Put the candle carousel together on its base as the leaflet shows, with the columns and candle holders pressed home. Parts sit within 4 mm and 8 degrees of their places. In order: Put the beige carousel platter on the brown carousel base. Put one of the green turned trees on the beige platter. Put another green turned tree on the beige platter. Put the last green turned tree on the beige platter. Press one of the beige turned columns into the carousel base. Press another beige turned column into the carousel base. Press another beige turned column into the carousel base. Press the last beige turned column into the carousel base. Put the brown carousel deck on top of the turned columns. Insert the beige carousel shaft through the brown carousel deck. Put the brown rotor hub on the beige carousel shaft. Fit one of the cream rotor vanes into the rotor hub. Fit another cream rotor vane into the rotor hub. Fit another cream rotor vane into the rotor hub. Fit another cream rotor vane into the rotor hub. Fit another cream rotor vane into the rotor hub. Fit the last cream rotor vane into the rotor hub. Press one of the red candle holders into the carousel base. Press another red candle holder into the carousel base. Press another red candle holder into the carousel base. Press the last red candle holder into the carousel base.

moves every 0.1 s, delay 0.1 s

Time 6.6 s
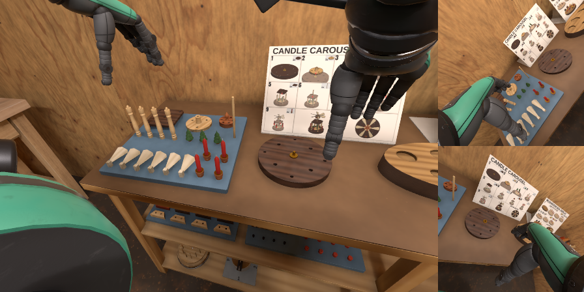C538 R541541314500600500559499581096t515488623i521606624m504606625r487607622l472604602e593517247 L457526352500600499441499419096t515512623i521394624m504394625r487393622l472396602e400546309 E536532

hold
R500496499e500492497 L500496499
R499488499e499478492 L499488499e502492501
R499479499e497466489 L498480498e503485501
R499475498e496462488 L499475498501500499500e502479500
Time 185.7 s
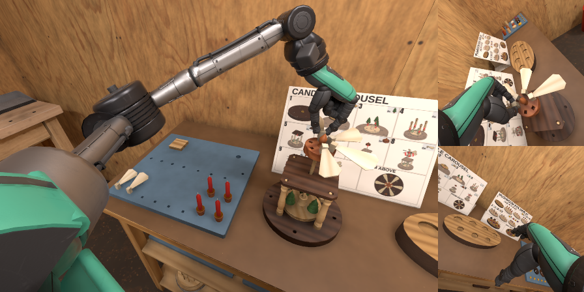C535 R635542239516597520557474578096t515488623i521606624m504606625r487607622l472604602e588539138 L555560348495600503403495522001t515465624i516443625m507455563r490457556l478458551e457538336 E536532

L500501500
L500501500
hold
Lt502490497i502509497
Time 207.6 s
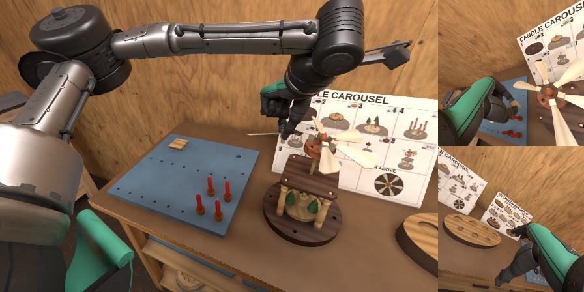C535 R635542238516597520557474578096t515488623i521606624m504606625r487607622l472604602e588539138 L537555342494600503516504401000t515464624i516442625m507455562r490457555l478458551e462504328 E536532

L528498493500493500500e534484485
L514500497e518493492
Le505497497
L500500500500500499500t503488496
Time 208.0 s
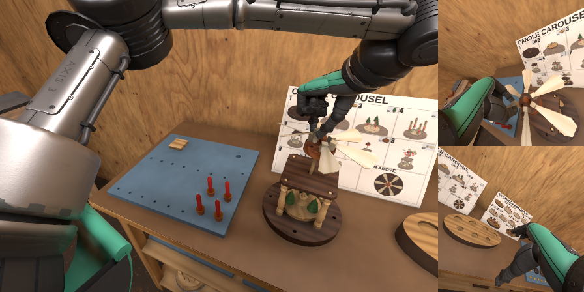C535 R635542239516597520557474578096t515488623i521606624m504606625r487607622l472604602e588539138 L547554340493600503525504403000t515464624i516442625m507455562r490457555l478458551e472500324 E536532

L499500500
hold
L501503501502498501500
L501508502504497502500e509496495
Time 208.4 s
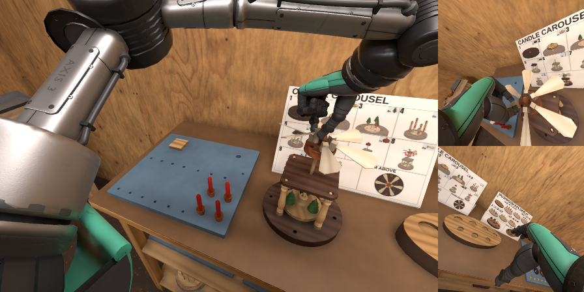C535 R635542239516597520557474578096t515488623i521606624m504606625r487607622l472604602e588539138 L547554340494600503526505403000t516464624i516442625m507455562r490457555l478458551e473500324 E536532

L501510502503497501500e507495495
L500509500e504497497
L499509500500500500500e502499499
L498509500
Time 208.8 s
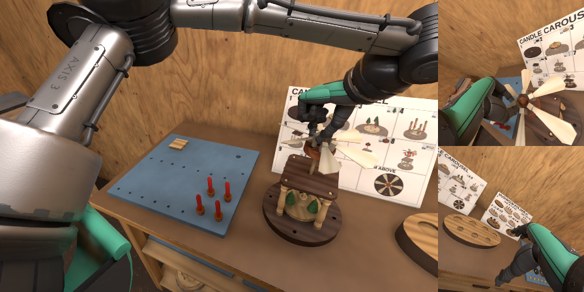C535 R635542239516597520557474578096t515488623i521606624m504606625r487607622l472604602e588539138 L548559341492599506529508405000t516464624i516442625m507455562r490457555l478458551e474498322 E536532

L499508501
hold
hold
hold
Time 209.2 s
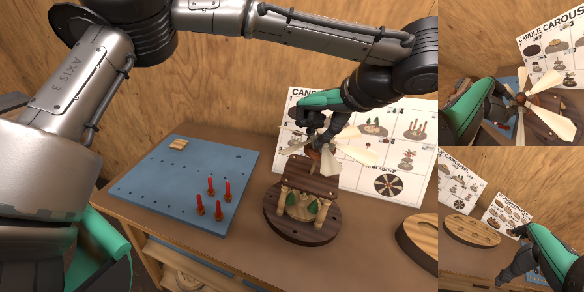C535 R635542239516597520557474578096t515488623i521606624m504606625r487607622l472604602e588539138 L547561341492599506529508405000t516463624i516442625m507455562r490457555l478458551e475499323 E536532

hold
Lt500488496i502513495
hold
hold
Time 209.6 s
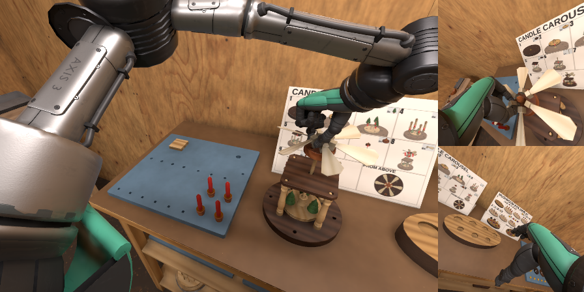C535 R635542239516597520557474578096t515488623i521606624m504606625r487607622l472604602e588539138 L547561341492599506529508405000t515463624i516443625m507455562r490457555l478458551e475499323 E536532

hold
L500496500
L501492500
L501493500
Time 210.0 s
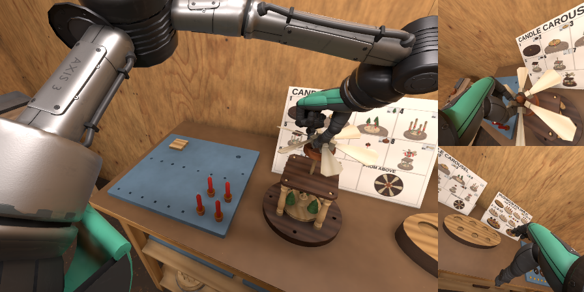C535 R635542239516597520557474578096t515488623i521606624m504606625r487607622l472604602e588539138 L547560341492599506529508405000t515463624i516442625m507455562r490457555l478458551e475499323 E536532

hold
hold
L499499500
L500499500500500501500
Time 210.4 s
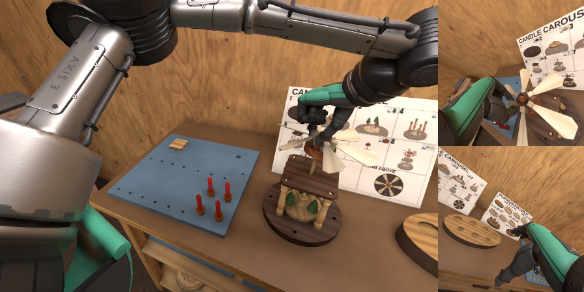C535 R635542239516597520557474578096t515488623i521606624m504606625r487607622l472604602e588539138 L548558341492599506529508405000t515464624i516442625m507455562r490457555l478458551e474498322 E536532

L501499500499499505500
L502500501497499509500
L503500501496499510500e518497491
L503500501497499511500e520494487
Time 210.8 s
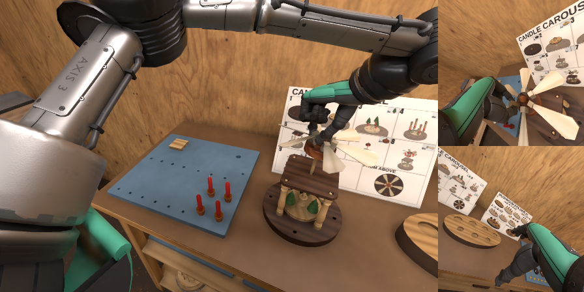C535 R635542239516597520557474578096t515488623i521606624m504606625r487607622l472604602e588539138 L548558341481598502529508405000t515464624i516442625m507455562r490457555l478458551e480498320 E536532

L504500501497499511500
L503500501497499510500
L502501501497499510500
L502501501497499510500
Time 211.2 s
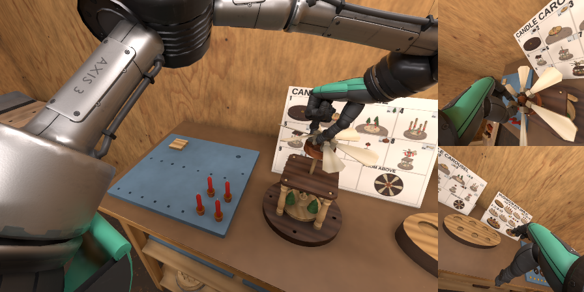C535 R635542239516597520557474578096t515488623i521606624m504606625r487607622l472604602e588539138 L549558342466594498529508405000t515464624i516442625m507455562r490457555l478458551e488499317 E536532

L502500500498500506500
Lt502488496
L499500500
hold
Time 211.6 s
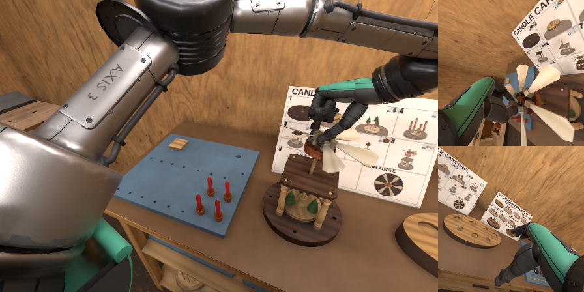C535 R635542239516597520557474578096t515488623i521606624m504606625r487607622l472604602e588539138 L549558342461592496529508405000t515464624i516442625m507455562r490457555l478458551e491500316 E536532

hold
hold
L501500501
hold
L500500501500500499500
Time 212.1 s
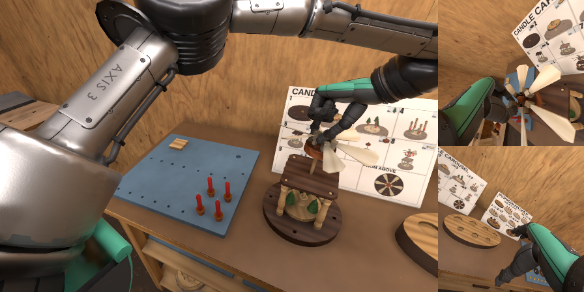C535 R635542239516597520557474578096t515488623i521606624m504606625r487607622l472604602e588539138 L549558342461592496529508405000t515464624i516442625m507455562r490457555l478458551e491500316 E536532

hold
hold
hold
L500502499
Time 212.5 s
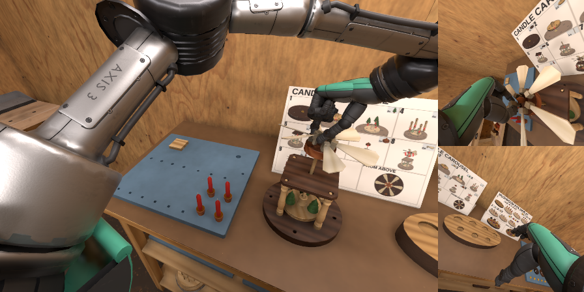C535 R635542239516597520557474578096t515488623i521606624m504606625r487607622l472604602e588539138 L549558342461592496529508405000t515464624i516442625m507455562r490457555l478458551e491500316 E536532

L499504499499500500500
L499505500499501499500
L499504500
hold
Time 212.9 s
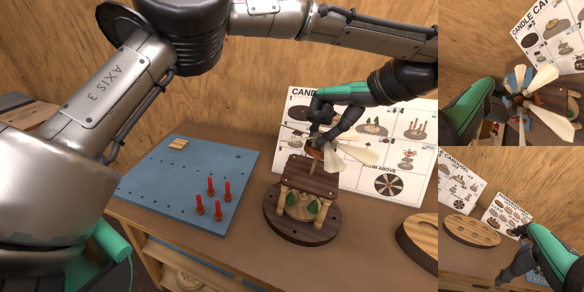C535 R635542239516597520557474578096t515488623i521606624m504606625r487607622l472604602e588539138 L549560342462592495528507404000t515464624i516442625m507455562r490457555l478458551e490501317 E536532

L500501500
hold
hold
L501504501499498500500
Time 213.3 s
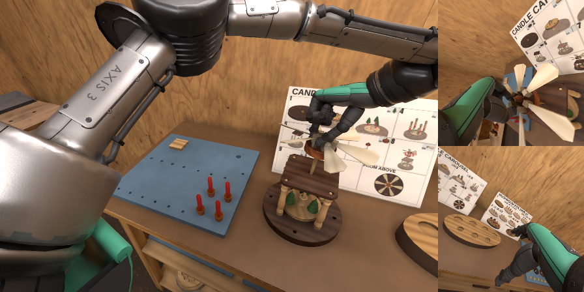C535 R635542239516597520557474578096t515488623i521606624m504606625r487607622l472604602e588539138 L549560342462593496528507404000t515464624i516442625m507455562r490457555l478458551e490501317 E536532

L501507501499497501500
L501507500
hold
hold
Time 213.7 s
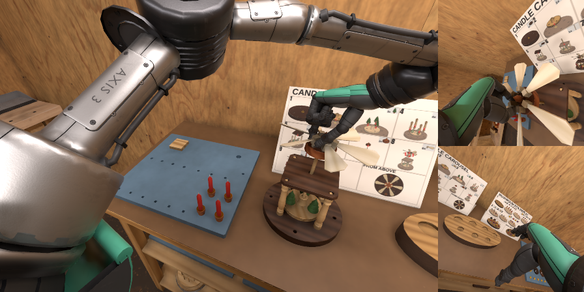C535 R635542239516597521557474578096t515488623i521606624m504606625r487607622l472604602e588539139 L549561342462592494531507405000t514463624i516442625m507455562r490457555l478458551e491502317 E536532

L502507501497502504500
L503509501494503508500e512506495
L504510501494504509500
L504512501494504509500
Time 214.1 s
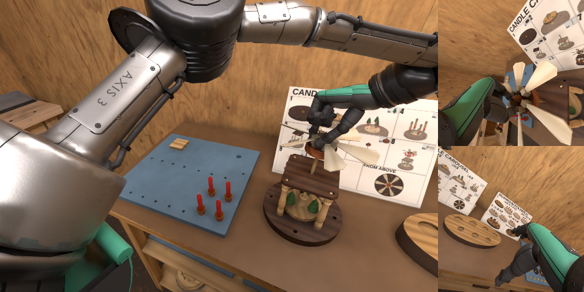C535 R635542239516597521557474578096t515488623i521606624m504606625r487607622l472604602e589539139 L549561343454589491528505404000t514463624i516441625m507455562r490457555l478458551e495503316 E536532

hold
L503511500497502503500
hold
hold
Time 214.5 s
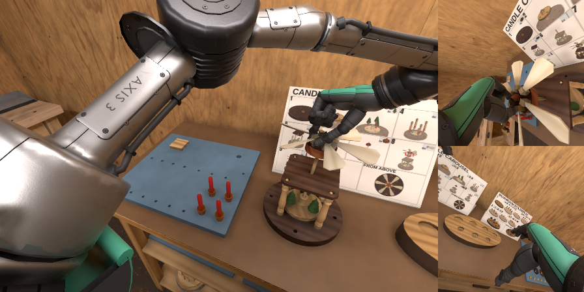C535 R635542239516597521557474578096t515488623i521606624m504606625r487607622l472604602e589539139 L549561343450586490526503403000t514462624i516441625m507455562r490457555l478458551e497504315 E536532

L503512500497496501500
L503513499496490502500
L503514498495486503500e518510491
L503514497494484503500e523505484
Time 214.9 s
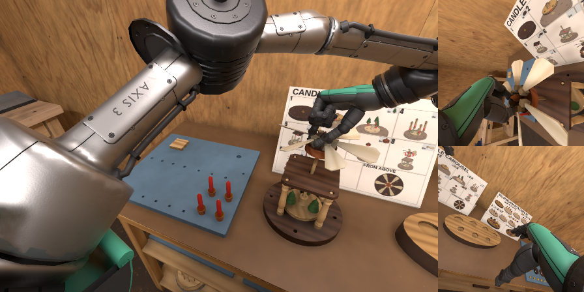C535 R635541239516597521557474578096t515488623i521606624m504606625r487607622l472604602e589539139 L549562342451585481539502408000t512462623i516441625m507455562r490457555l478458551e501506313 E536532

L504514497494486503500e519505483
L505513498495491502500e515506487
L504513499496499501500
L503513499497505500500
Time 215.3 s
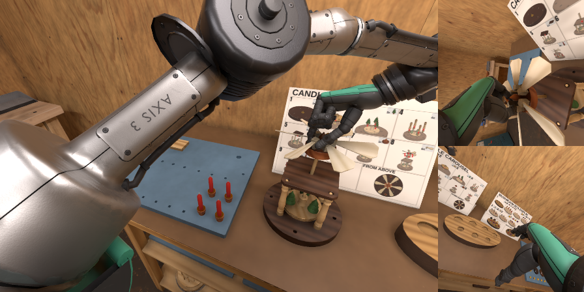C535 R635542239516597521557474578096t515488623i521606624m504606625r487607622l472604602e589539139 L549562342452583472551501414000t512461623i515440625m507455562r490457555l478458551e506506308 E536532

L503513499497506500500
L504513499
hold
hold
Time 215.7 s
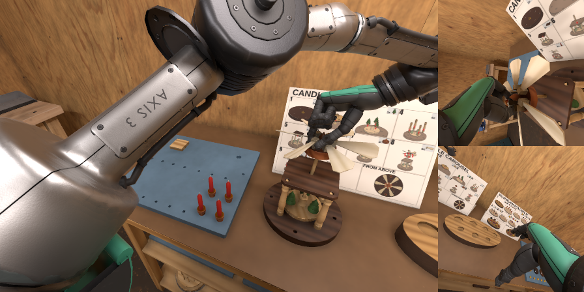C535 R635542239516597521557474578096t515488623i521606624m504606625r487607622l472604602e589539139 L549562342451584474548501412000t513461623i515440625m507455562r490457555l478458551e505505308 E536532

L505515500494497503500e512514496
L505517499491495506500e520520489
L506517498492497504500e517515489
L506517498494499502500e510510493
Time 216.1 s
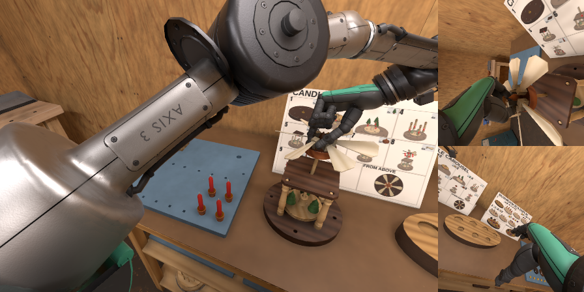C535 R635542239516597521557474578096t515488623i521606624m504606625r487607622l472604602e589539139 L549562342450580468553499415000t512461623i515439625m507455562r490457555l478458551e510509304 E536532

Le503508499
hold
hold
hold
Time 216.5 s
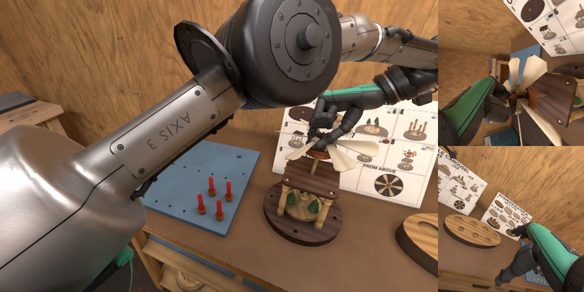C535 R635542239516597521557474578096t515488623i521606624m504606625r487607622l472604602e589539139 L550562342449580467554499416000t512461623i515439625m507455562r490457555l478458551e511509304 E536532

L503517497
L501517496
hold
hold
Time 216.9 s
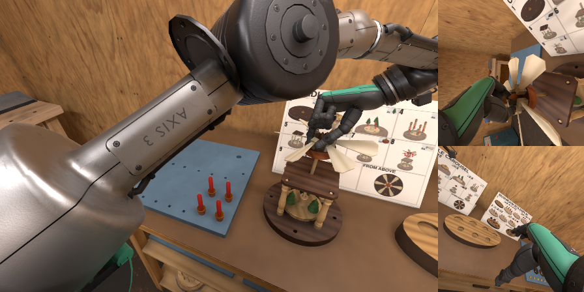C535 R635542239516597521557474578096t515488623i521606624m504606625r487607622l472604602e589539139 L549562341449580467554499416000t512461623i515439625m507455562r490457555l478458551e510508304 E536532

hold
hold
L502502503500500500500
hold
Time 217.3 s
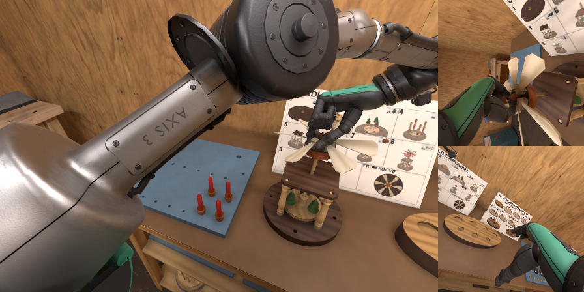C535 R635542239516597521557474578096t515488623i521606624m504606625r487607622l472604602e589539139 L549561341450580468554500416000t513461623i515440625m507455562r490457555l478458551e510507303 E536532

hold
Li502513495
hold
hold
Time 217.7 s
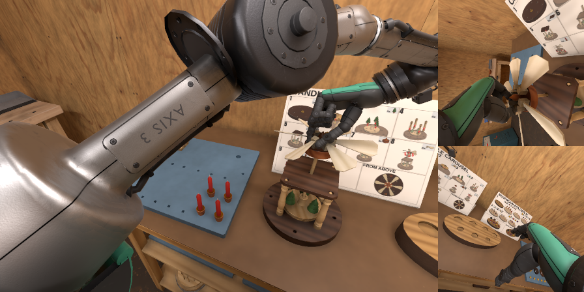C535 R635542239516597521557474578096t515488623i521606624m504606625r487607622l472604602e588539139 L548561341450580468554500416000t513462624i516441625m507455562r490457555l478458551e509507303 E536532

hold
L501501501500500500500
hold
hold
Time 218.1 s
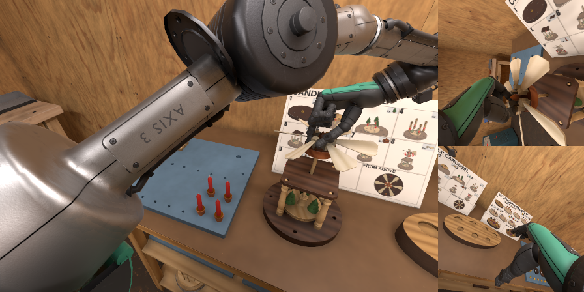C535 R635542239516597521557474578096t515488623i521606624m504606625r487607622l472604602e588539138 L548561341450580468554500416000t513462624i516441625m507455562r490457555l478458551e509507303 E536532

hold
hold
L500500501500500500500
hold
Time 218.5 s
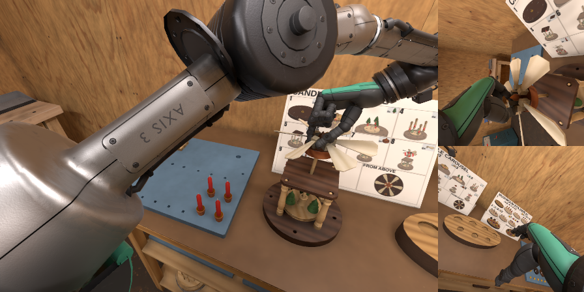C535 R635542239516597521557474578096t515488623i521606624m504606625r487607622l472604602e588539138 L548561341450580468554500416000t513462624i516441625m507455562r490457555l478458551e509506303 E536532

hold
hold
Lt503489497i502511497
L501507498498501500500t501495499i501505499
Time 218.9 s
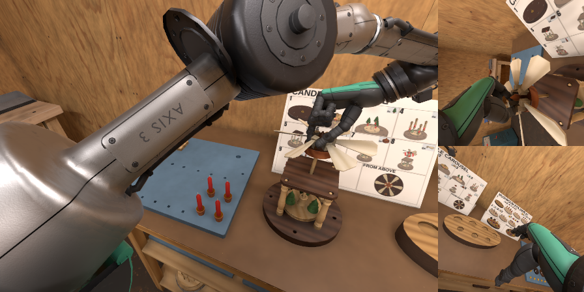C535 R635542239516597521557474578096t515488623i521606624m504606625r487607622l472604602e588539138 L548561341450580468554500416000t513463624i516441625m507455562r490457555l478458551e509506303 E536532

L501516495495501501500t500501500i500499500
L502517495495501500500
L503516497496501500500t501503500i500500499
Lt501503500i500501499
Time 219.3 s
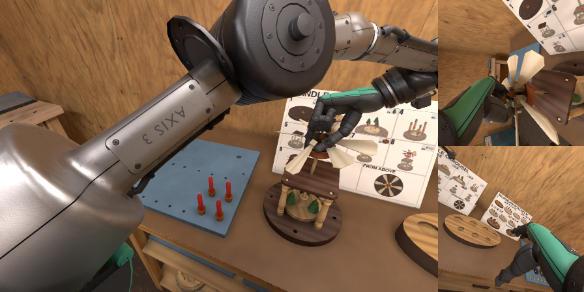C535 R635542239516597521557474578096t515488623i521606624m504606625r487607622l472604602e589539139 L549563340449579466553498415003t512463623i515436626m507455562r490457555l478458551e510508305 E536532

Lt501504500
Lt503505501
Lt503506502
L503508502t504507502
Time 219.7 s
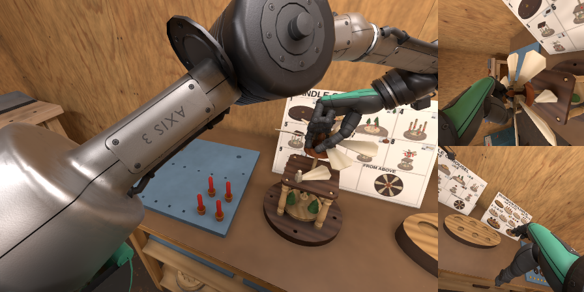C535 R635542239516597521557474578096t515488623i521606624m504606625r487607622l472604602e589539139 L549563340449579466554498416001t511462622i515437625m507455562r490457555l478458551e510508305 E536532

Lt504507502
L504505502t505507502
L504503502t505507502
L502497501t505507502e501497496
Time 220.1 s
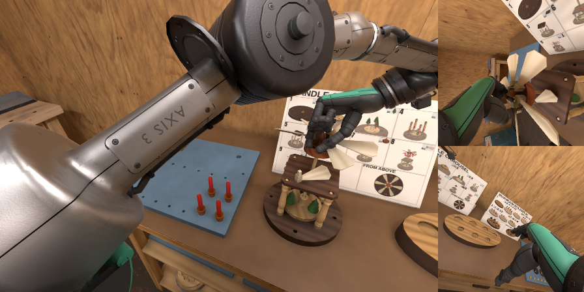C535 R635542239516597521557474578096t515488623i521606624m504606625r487607622l472604602e588539139 L549563340449579466553497415004t512465623i515438625m507455562r490457555l478458551e509508304 E536532

L501495501498501500500t504507501i500499500
L501496501
hold
Lt501501500i500499500
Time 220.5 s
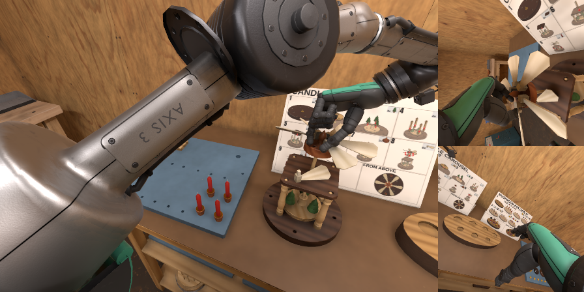C535 R635542238516597520557474578096t515488623i521606624m504606625r487607622l472604602e588539138 L548561340449578465553496415009t515471624i515438625m507455562r490457555l478458551e509506303 E536532

Lt501500500
Lt500501500i500497500
L500498500501503498500t499500500
L500494500502508495500i500497501e484481504
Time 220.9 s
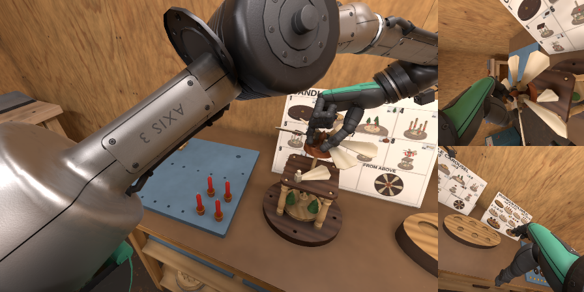C535 R635542238516597520557474578096t515488623i521606624m504606625r487607622l472604602e588539138 L548561340449579466551496414010t515470624i515436625m507455562r490457555l478458551e508505302 E536532

L499489501504515490500t499499500e471471511
L498487503505521485500t499500500i500500501m500501502r500501502l500501501e457468518
L497487504504526482500i500502500m500502507r500502504l500501503e445475527
L497488506502529479500t500501500m499501508r500504505l500502503e437487533
